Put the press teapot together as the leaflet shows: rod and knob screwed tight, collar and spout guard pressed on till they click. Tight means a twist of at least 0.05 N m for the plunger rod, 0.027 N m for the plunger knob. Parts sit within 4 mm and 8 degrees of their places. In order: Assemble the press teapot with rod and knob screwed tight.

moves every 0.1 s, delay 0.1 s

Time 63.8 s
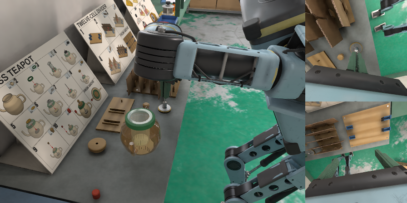C535 R531586544500600500523500597110e604524568 L512635450500600500562500422005e503559377

L500503500500553500500e500503500
Re500501500 L500503500500553500500e500501499
L500503500500554500500e499502498
Re500504500 L500503499500553500500e499505499
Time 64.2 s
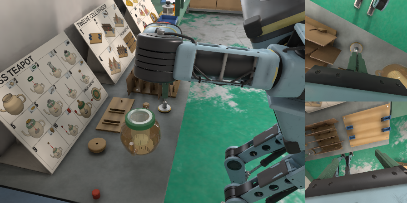C535 R531586544500600500523500597110e604523568 L512635450500600500488500401005e503560376

L500503499500553500500e500504500
L500503499500553500500e500503500
L500503499500553500500e500504500
Re500502500 L500503499499553500500e499504500
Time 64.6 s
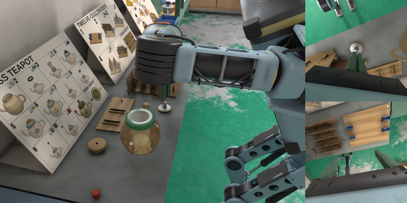C535 R531586544500600500523500597110e604523568 L512635450500600501420500440005e503561376

L500503499499553500500e499503500
Re500503500 L500503499500552500500e499504500
L500503499500552500500e500503500
L500503500499553500500e500503502
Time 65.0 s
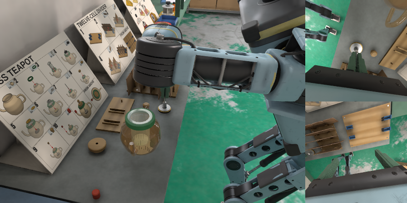C535 R531586544500600500523500597110e604525568 L512635450500600500401500515005e502562375

L500503500499553500500e500504502
Re500501500 L500503500500553500500e500503499
L500503499500553500500e499503498
L500503499500553500500e500503500
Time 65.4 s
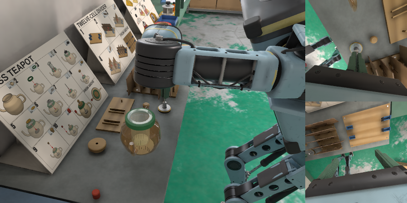C535 R531586544500600500523500597110e604523568 L512635450500600500443500582005e502562376

L500503500500553500500
L500503500500552500500
L501503500500553500500
L501503500500553500500
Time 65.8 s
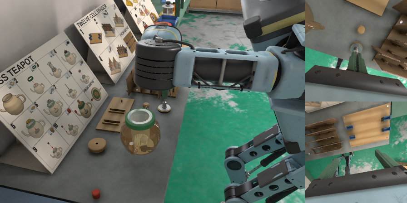C535 R531586544500600500523500597110e604523568 L512635450500600500519500598005e502563375

L501503499500553500500e500501500
L500503499500553500500
L500503500500550500500
L501501500499538500500
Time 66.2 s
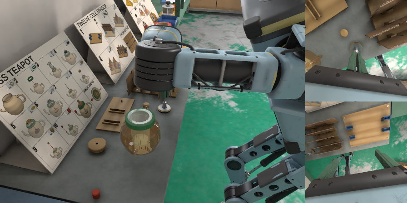C535 R531586544500600500523500597110e604523568 L512635450499600501584500554005e502564375

L501500500500525500500
L501500500500513500500
hold
hold
